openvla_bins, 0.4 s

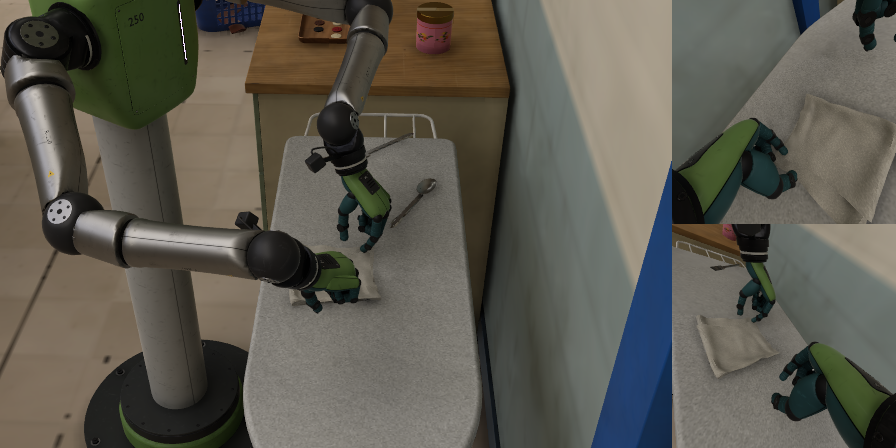R -14 122 1387, -1 68 74, 80 -44 42, 11, tips 15 28 124, 15 65 125, 6 43 75, -10 40 66, -21 39 59. L 35 30 1586, -25 77 59, -84 -47 25, 15, tips 15 -26 124, 15 -68 126, 6 -44 75, -10 -40 66, -22 -39 59. Camera 1924, -1 -78 -62

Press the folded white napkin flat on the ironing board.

128 128 128 128 128 128 29 128 128 128 128 128 128 128 128 128 128 128 128 128 128 128 128 135 133 128 128 128 39 128 128 128 128 128 128 128 128 128 128 128 128 128 128 128
